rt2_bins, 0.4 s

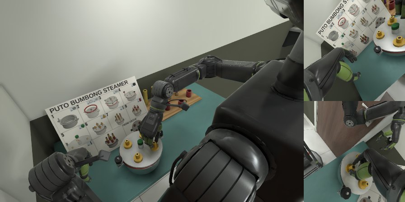R 317 115 944, 0 0 -100, -27 96 0, 7, tips 16 32 124, 15 64 125, 6 45 69, -10 41 62, -22 41 56. L 369 369 972, 0 0 -100, -93 36 0, 41, tips 15 -19 124, 23 -75 125, 6 -75 125, -10 -40 66, -22 -39 60. Base. Camera 11 356 1470, 61 -49 -62, -66 -75 -6

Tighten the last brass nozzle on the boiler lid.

0 128 128 128 128 128 128 248 115 134 128 139 123 128 128 128 128 128 128 128 128 128 128 128 128 128 128 128 128 147 128 128 128 128 128 128 128 128 128 128 128 128 128 128 128 128 128 128
